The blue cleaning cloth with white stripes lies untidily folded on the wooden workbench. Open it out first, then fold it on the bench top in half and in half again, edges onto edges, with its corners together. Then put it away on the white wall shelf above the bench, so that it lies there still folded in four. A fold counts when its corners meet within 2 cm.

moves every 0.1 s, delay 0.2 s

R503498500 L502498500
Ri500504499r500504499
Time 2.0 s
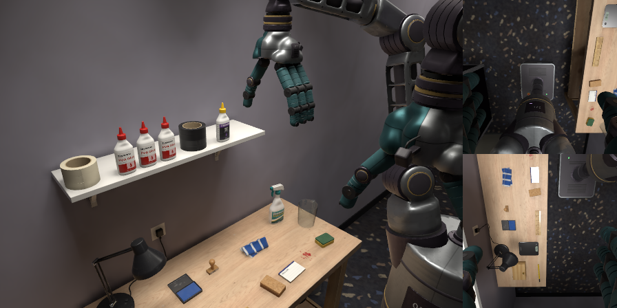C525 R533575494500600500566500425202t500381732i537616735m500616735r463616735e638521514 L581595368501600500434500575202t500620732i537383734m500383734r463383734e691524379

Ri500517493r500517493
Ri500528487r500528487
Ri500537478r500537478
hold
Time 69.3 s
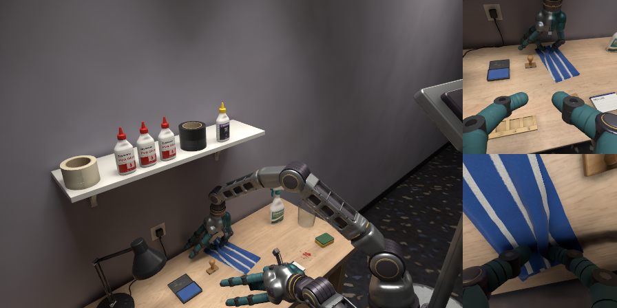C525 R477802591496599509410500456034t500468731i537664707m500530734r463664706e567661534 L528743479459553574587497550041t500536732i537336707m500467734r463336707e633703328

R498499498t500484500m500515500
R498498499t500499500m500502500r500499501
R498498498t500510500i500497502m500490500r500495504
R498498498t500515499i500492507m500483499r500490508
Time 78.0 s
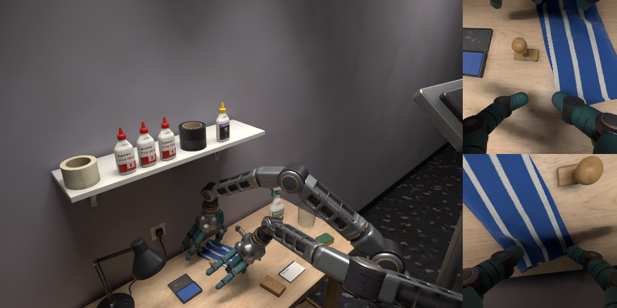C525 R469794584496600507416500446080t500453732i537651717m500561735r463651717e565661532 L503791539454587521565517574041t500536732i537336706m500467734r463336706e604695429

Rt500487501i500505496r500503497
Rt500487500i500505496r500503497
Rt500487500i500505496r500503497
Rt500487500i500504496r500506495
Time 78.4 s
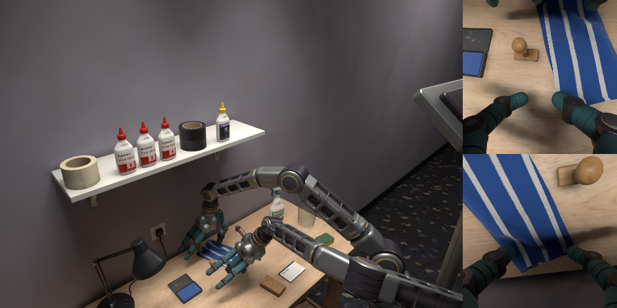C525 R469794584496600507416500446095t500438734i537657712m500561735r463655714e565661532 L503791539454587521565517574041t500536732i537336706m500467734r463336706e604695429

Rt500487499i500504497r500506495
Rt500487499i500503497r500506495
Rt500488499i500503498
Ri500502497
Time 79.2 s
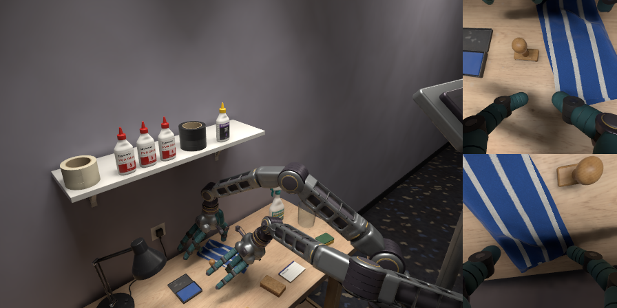C525 R469794584496600507416500446120t500413733i537664706m500561735r463663707e565661532 L503791539454587521565517574041t500536732i537336706m500467734r463336706e604695429

Rt500496500i500498501
Rt500496500i500502498
Rt500496500i500502498
Rt500496500i500499500
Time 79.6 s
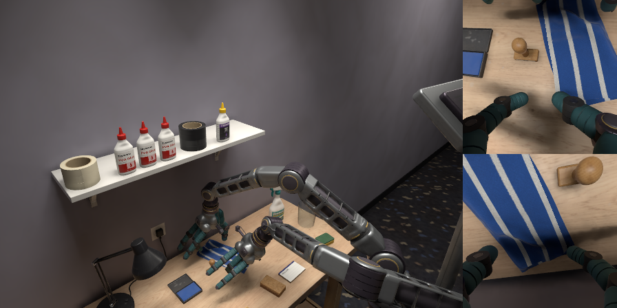C525 R469794584496600507416500446125t500408733i537664707m500561735r463664706e566661532 L503791539454587521565517574041t500536732i537336706m500467734r463336706e604695429

R504495496499506500500t500515499i500498502m500494500 L503498500
R509491490498516500500t500521499m500489500 L505499500
R513487485497523499500m500488500 L508499499
R515486484497525499500t500514499i500499501m500487499 L509499499e499504500
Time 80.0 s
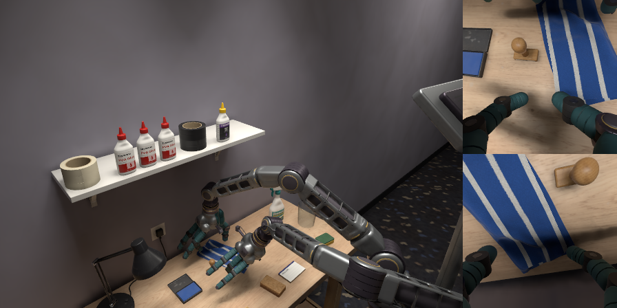C525 R469793583496600506413500451119t500412733i537665706m500559735r463664706e566660532 L503791539454587521565517574041t500536732i537336706m500467734r463336706e604695429

R515487484496526499500t500510499m500487499 L508499500e499504502
R514488485496526499500t500508500m500487500 L508501501e499505503
R515492485496525498500t500511500m500495500 L508501501e499504503
R514498485497524498500t500512500m500495500 L508501500e499504503
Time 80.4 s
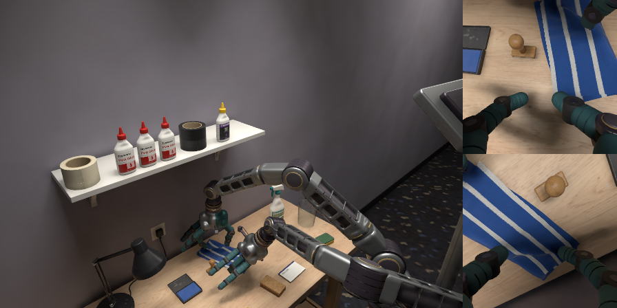C525 R475788576498600503401498488085t500430732i537664706m500543734r463664706e568654528 L506792539454586521565517574041t500536732i537336706m500467734r463336706e604694428

R515507486498525499500t500512500m500497500 L507500499e499504502
R514514485498525500500t500512500 L506502500
R513516488499522500500t500512500 L505503501
R510516491499516499500t500512500 L504504501
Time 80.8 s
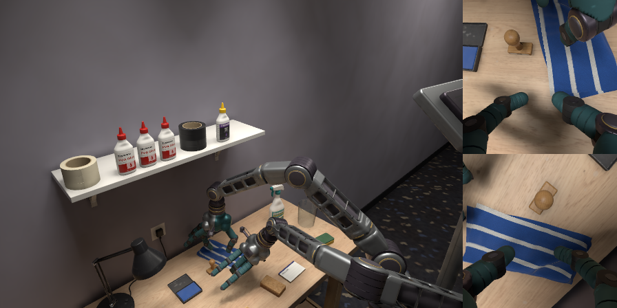C525 R481790570499600501404499526067t500442732i537664706m500537735r463664706e570650524 L509793539454587520565517574041t500536732i537336706m500467734r463336706e604693427

R507512495500509499500t500512500 L503503501
Rt500507500m500499500
Rt500502499i500498502m500495499r500498502
Rt500502500i500501500m500499500r500501500
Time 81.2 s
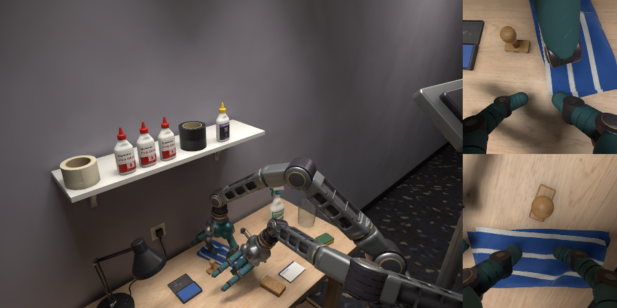C525 R484797567500600500411500546052t500455732i537664706m500536735r463664706e569650522 L509795540454587520565517574041t500536732i537336706m500467734r463336706e604694427

Rt500501500
Rt500504499i500498502m500497499r500498502
Rt500502500i500499500m500502500r500499501
R501498499t500501500m500500499
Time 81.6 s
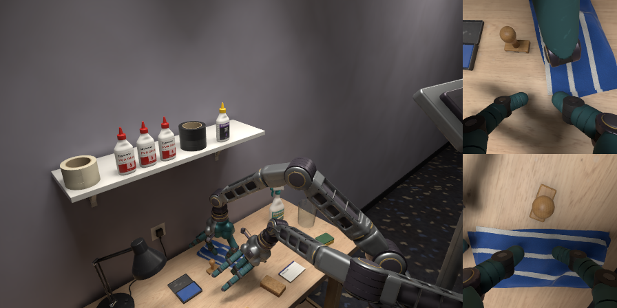C525 R484796567500600500411500546048t500457732i537665706m500534734r463665706e569650522 L509795540454587521565517574041t500536732i537336706m500467734r463336706e604694427

Rt500502500i500498502m500497499r500498501
Rt500505499i500493506m500492498r500493506
Rt500506499i500490508m500491498r500490508
Rt500501501i500503497m500505502r500504497
